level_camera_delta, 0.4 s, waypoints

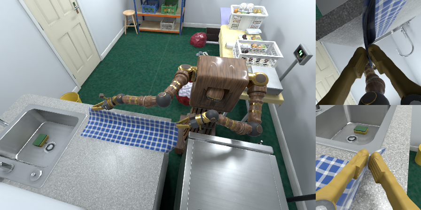R -474 790 593, -95 29 -12, -3 28 96, 2. L 97 802 451, -89 46 0, -15 -29 -95, 3. Camera 1796, -3 79 61, 100 4 0

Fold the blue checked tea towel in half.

R510546543468508487502 L509547540469506506497
